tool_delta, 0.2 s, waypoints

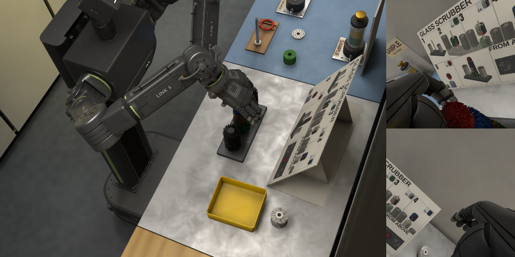R -21 1121 747, 0 100 0, 91 0 -42, 81, tips 13 -10 103, 18 89 104, 3 90 105, -11 90 102, -24 88 86. L -29 1333 942, 0 100 0, -97 0 -23, 36, tips 13 -14 105, 20 -62 106, 5 -63 106, -8 -36 47, -18 -35 42. Base. Camera 1555, -11 84 53, 99 13 0

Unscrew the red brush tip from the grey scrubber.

R501500500500500500500 L500500500500500500511t500507500i499492500m500491500r500500501l500501502 B500500500
